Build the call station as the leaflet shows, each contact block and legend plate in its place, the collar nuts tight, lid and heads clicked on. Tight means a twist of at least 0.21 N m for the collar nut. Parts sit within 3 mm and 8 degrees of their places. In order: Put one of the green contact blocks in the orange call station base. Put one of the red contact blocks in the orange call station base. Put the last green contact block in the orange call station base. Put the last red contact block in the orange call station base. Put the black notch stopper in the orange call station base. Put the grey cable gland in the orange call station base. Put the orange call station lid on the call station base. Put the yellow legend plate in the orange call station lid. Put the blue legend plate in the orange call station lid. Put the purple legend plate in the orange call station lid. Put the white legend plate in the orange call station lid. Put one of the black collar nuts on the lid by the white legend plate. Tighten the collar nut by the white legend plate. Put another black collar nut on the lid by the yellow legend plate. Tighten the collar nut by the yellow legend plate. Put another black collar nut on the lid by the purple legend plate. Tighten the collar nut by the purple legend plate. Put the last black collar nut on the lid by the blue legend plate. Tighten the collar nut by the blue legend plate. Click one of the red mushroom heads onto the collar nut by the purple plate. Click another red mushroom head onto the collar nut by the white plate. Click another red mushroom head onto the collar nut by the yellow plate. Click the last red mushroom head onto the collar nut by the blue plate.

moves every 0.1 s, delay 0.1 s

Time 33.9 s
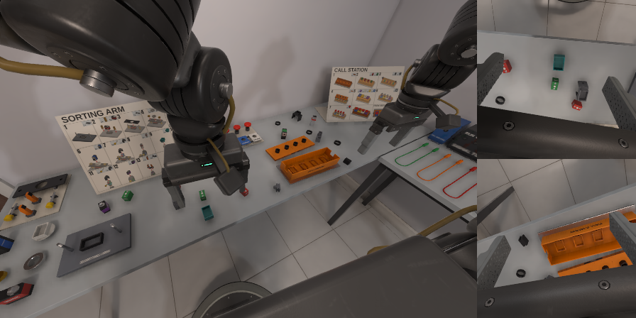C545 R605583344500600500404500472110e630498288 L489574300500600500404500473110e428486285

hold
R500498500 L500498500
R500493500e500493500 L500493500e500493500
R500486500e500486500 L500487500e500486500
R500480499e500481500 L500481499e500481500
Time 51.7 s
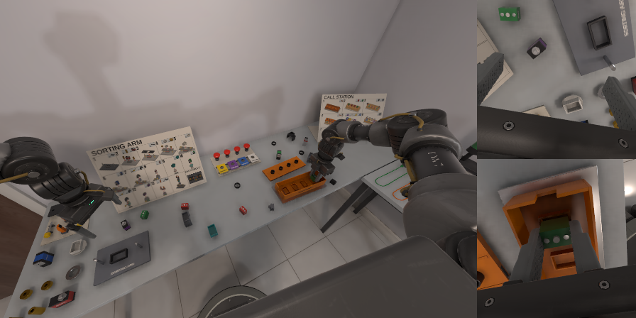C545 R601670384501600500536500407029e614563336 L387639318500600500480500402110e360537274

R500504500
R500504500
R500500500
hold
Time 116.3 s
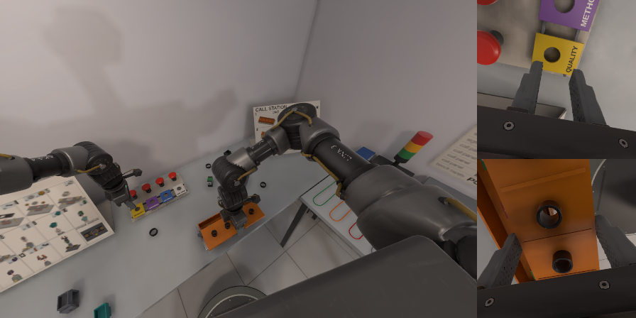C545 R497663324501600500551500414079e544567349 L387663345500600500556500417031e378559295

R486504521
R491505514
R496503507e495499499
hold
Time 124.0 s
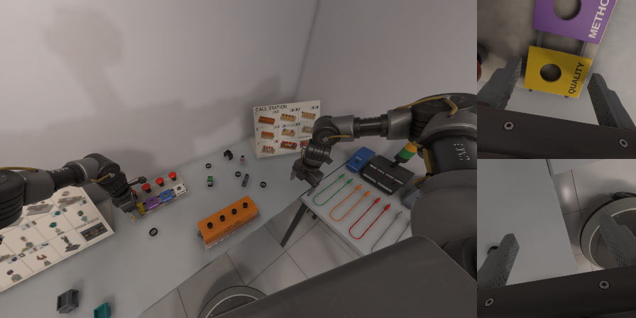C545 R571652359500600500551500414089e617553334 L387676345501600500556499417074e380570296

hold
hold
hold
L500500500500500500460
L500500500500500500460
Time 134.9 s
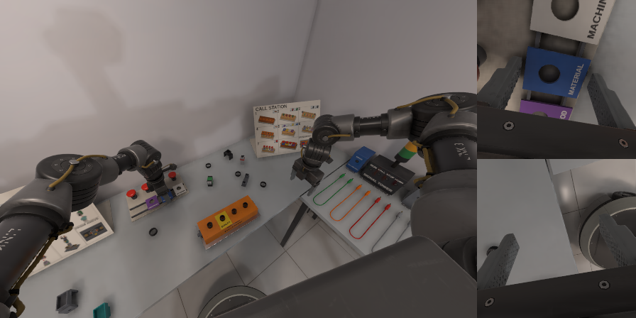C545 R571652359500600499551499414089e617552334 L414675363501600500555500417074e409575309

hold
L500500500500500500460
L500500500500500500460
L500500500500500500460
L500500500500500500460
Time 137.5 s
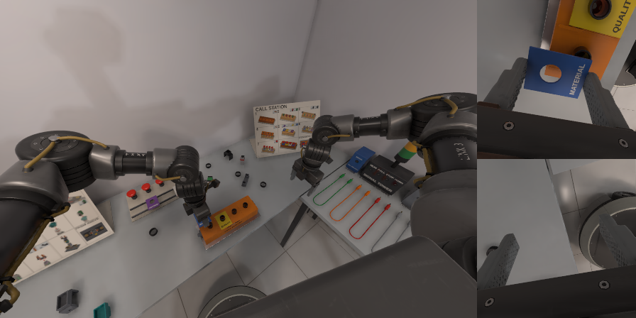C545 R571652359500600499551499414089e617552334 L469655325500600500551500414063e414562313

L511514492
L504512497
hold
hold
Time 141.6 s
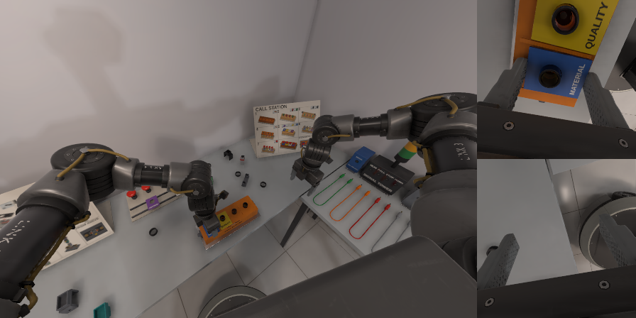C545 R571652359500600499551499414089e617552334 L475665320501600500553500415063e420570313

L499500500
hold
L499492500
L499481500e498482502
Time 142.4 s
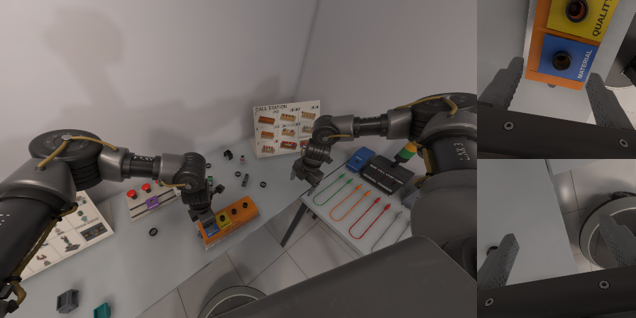C545 R571652359500600499551499414089e616553334 L469657323500600501553500415070e415560313

L448501523499497500500
L448502524500498500500e466501488
L449502523500498500500e468502486
L448502523500497500500
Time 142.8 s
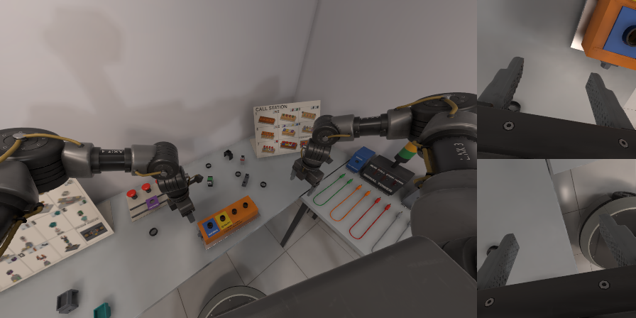C545 R571652359500600499551499414089e617552334 L449655332501600500556500417070e401557309

L448502523500497501500
L448503523500497501500
L448502524
L448502524501498500500
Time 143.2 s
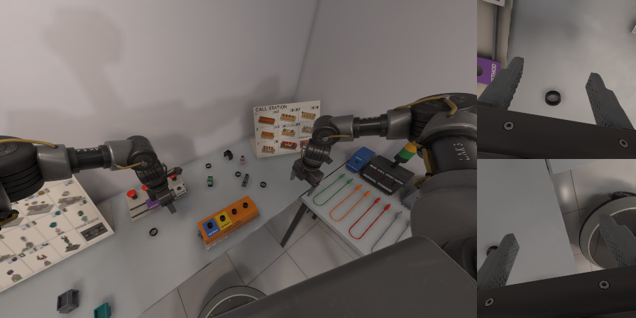C545 R571652359500600499551499414089e617553334 L428657342500600499559499420070e391558304

L450504523501497500500
L453507521
L462510517500498501500
L474513512
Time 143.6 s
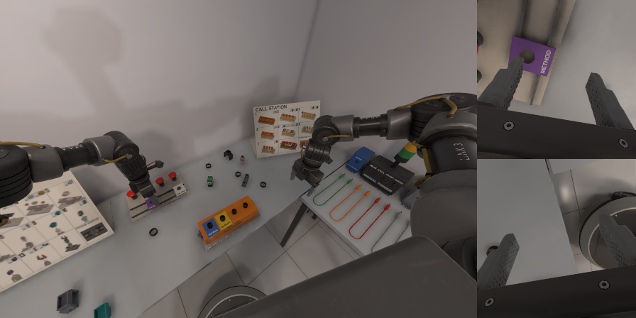C545 R571652359500600500551499414089e617553334 L407659352501600500562499422070e388559302

L487511507
L495506502
hold
hold
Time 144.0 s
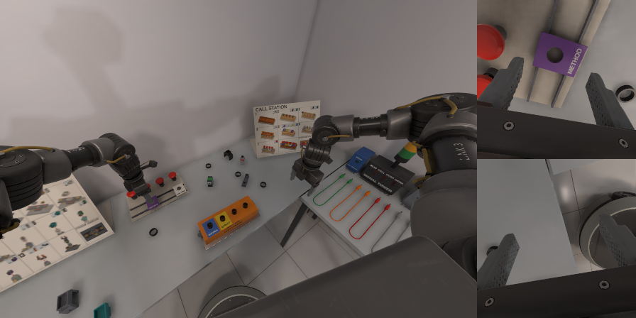C545 R571652359500600499551499414089e617553334 L400663355500600499563500422070e390563303

L500501500501500500504
L501508500501502500500
L502517498500505499500
L502523498500506499500
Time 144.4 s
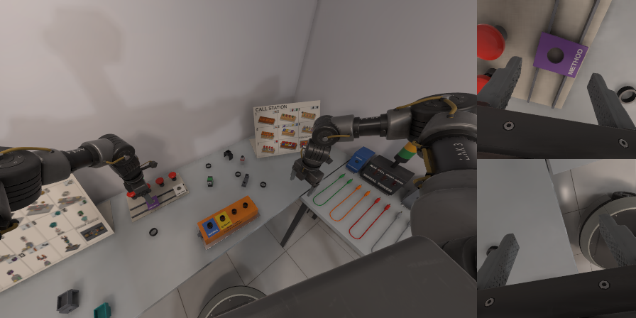C545 R571652359500600500551499414089e617553334 L400664355500600500562501422074e389563303

L501525498501505500500
L500522499501504500500
L501517499
L501508500
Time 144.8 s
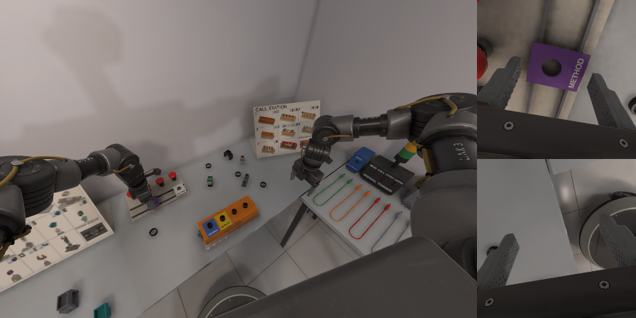C545 R571652359500600499551499414089e617553334 L400673355500600501557500418074e392570303

hold
hold
L500499500500500500460
L500499500500500500460
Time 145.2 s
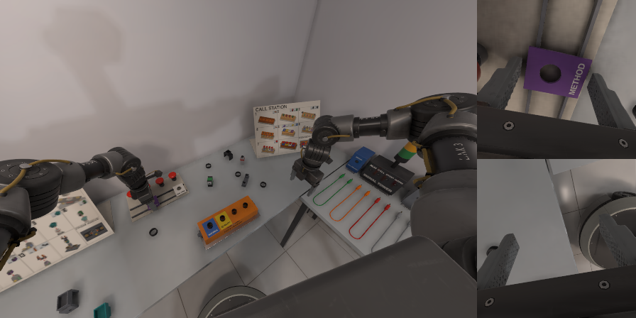C545 R571652359500600499551499414089e617553334 L401676355501600501556500417074e392572303

L500500500500500500460
L500500500500500500490
L500498500500500500490
L500489499500500500490
L500477499
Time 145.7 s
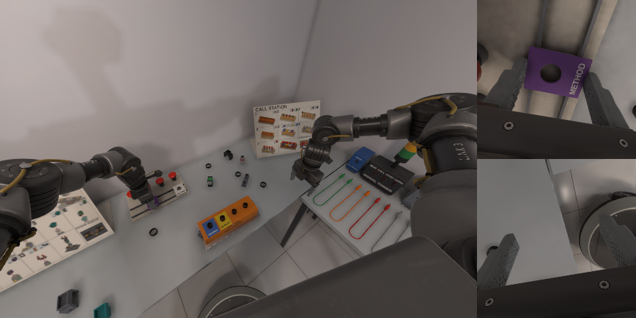C545 R571652359500600499551499414089e617553334 L401676355501600501555500417063e392571303

L502464497
L505458493
L515466480
L525480468
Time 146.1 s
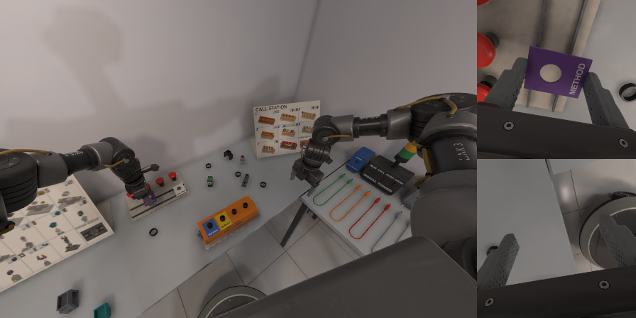C545 R571652359500600499551499414089e617553334 L402663353500600501555501417063e387561301

L530492461
L529498463
L524500470
L517500479
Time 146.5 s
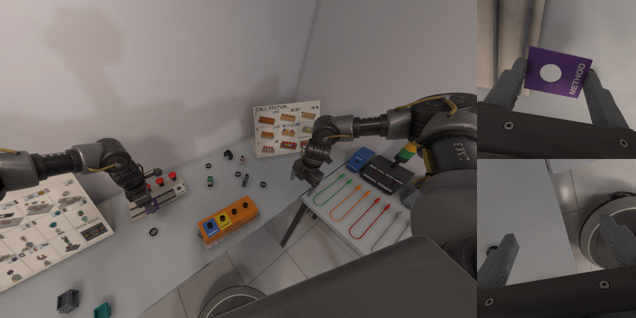C545 R571652359500600499551499414089e617553334 L412657339500600502555501417063e380557297

L510500488
hold
hold
hold
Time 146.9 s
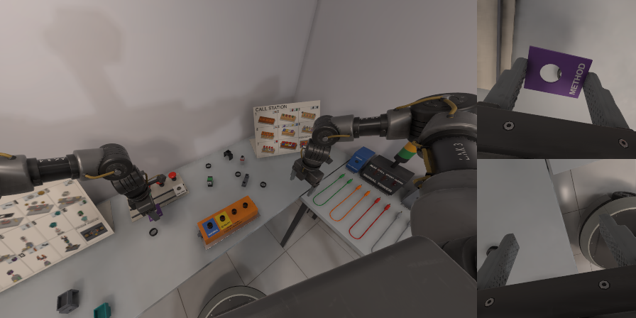C545 R571652359500600499551499414089e617553334 L417657333500600501556501417063e379557296

B501500496
B505500486
B510500470
R502501501 L502501502 B515499455
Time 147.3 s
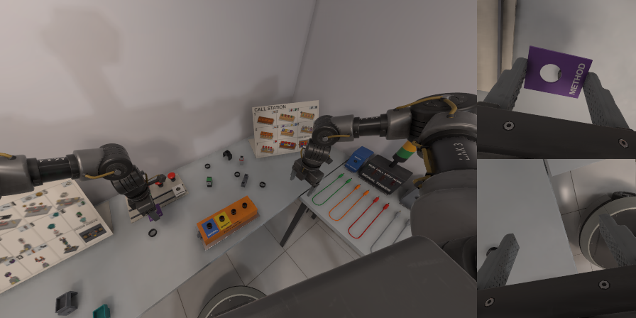C545 R571652359500600500551500414089e617553334 L417657334501600501556501417063e379557296

B518499443
B521499434
R501500499 L501499500 B524498428
B524498426
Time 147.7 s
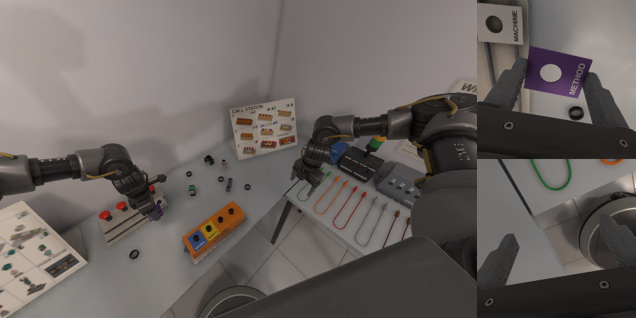C545 R571652358500600499551499414089e620553331 L417658333501600501556500417063e381558300

B524498428
B522499435
B519499444
B515499454
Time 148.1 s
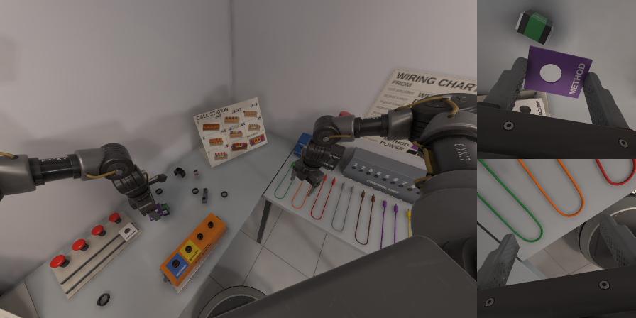C545 R571653358500600499551499414089e617553333 L417657333500600501555500417063e379558296

B510499468
R499499499 L499499498 B505500485
R498499500 L498500498
hold
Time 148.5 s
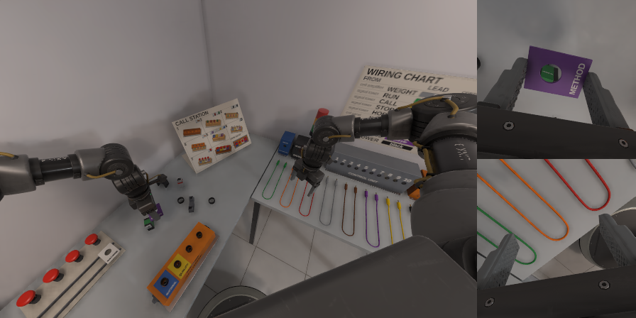C545 R571653358500600499551499414089e617553333 L417657333500600501555500417063e379557296

hold
hold
hold
L510499496500498500500
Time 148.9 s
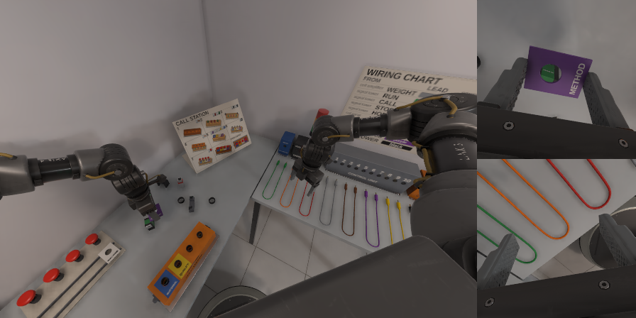C545 R571652359500600500551499414089e617553334 L417658333501600501556500417063e379558296

L520499491500495500500
L532498486500492500500
L541498483500490500500
L546497481500489501500
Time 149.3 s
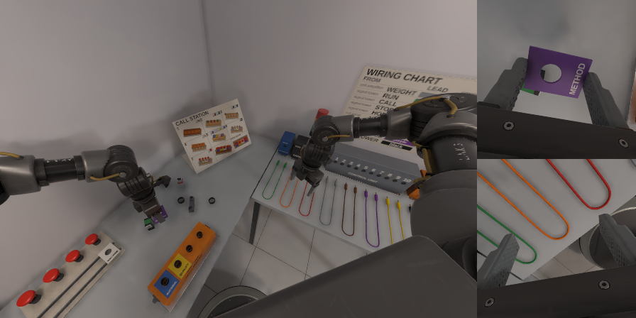C545 R571652359500600499551499414089e617553334 L425657330501600501561500421063e382558298

L547497480499489500500
L548497480499488500500
L548498480499488500500e536502519
L547498481500488500500e542494520
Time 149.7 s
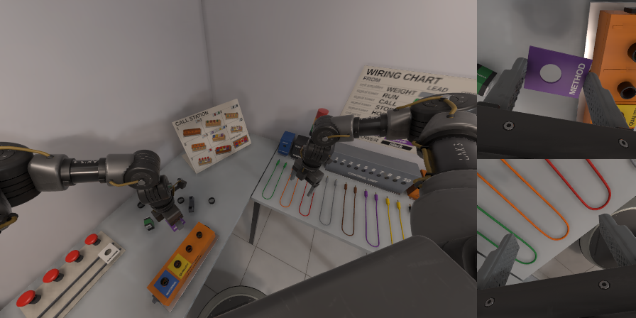C545 R571652359500600499551499414089e617553334 L444656322500600501573500432063e392561304

L545498481500489500500e542492518
L537503484500491500500e535501513
L527508489500494500500e526510508
L515512493499496500500
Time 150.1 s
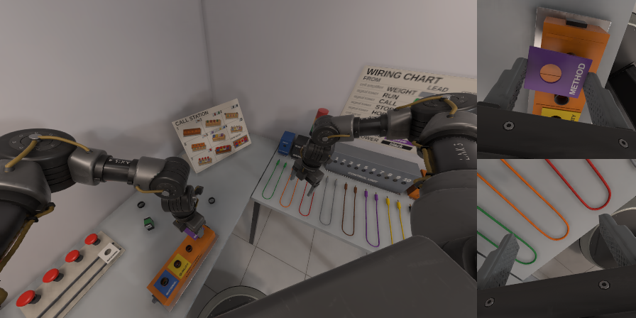C545 R571652359500600499551499414089e617552334 L462655314499600501583501444063e408559311

L506513497
L501509499
hold
L500500500501500500500
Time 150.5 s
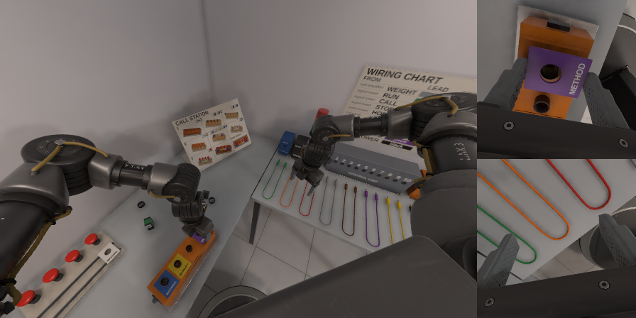C545 R571652359500600499551499414089e617552334 L466660312499600500585501447063e413564312

L500500500
hold
hold
L499501500
hold
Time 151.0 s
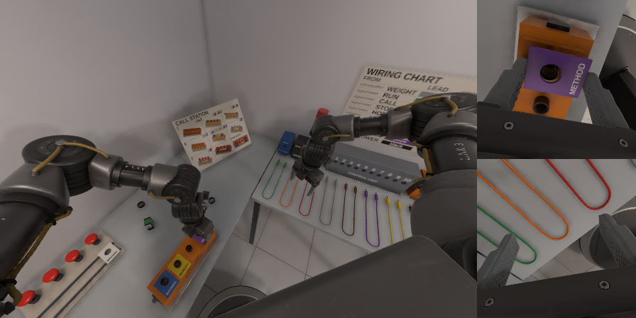C545 R571652359500600499551499414089e617552334 L466660312499600501585501447063e413564312

L499502500
L499503500
L499504500
L500504500
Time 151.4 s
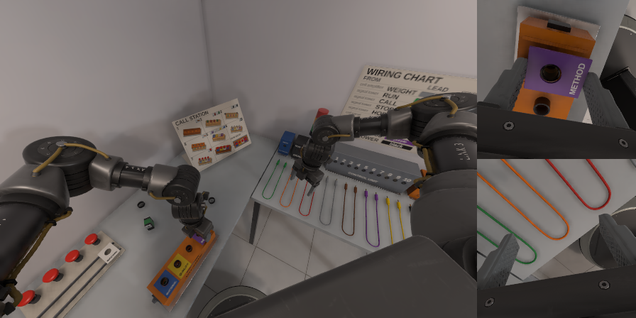C545 R571652359500600499551499414089e617552334 L466661312499600500585501447063e413565312

L500500500
hold
hold
hold
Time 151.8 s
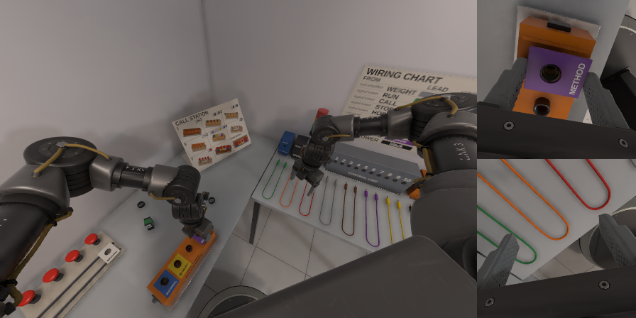C545 R571652359500600500551499414089e617552334 L466661312499600501585501447063e412565312

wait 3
L499500499
L499500499500499500500
L499501499
hold
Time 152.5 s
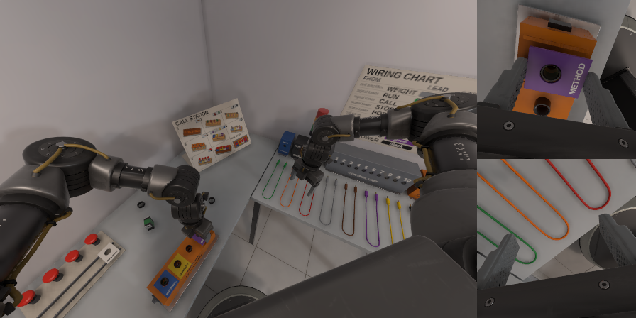C545 R571652359500600499551499414089e617552334 L466661312499600501585501447063e412565312

L500502500
L500504500
L500505500
L500505500
